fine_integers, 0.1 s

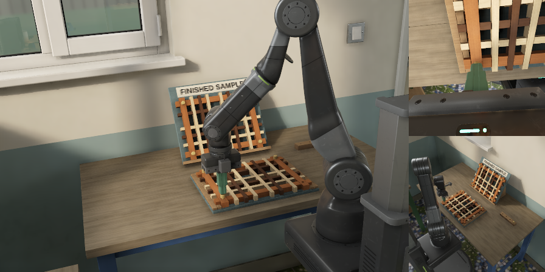R 284 275 861, 0 0 -100, 0 -100 0, 0. Base. Camera -788 621 1481, 90 -25 -36, -29 -95 -6
28432,27546,86092,31402,14,29,0,0,0,0

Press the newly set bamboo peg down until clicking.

28421,27515,85593,31408,16,27,30,11,6,3
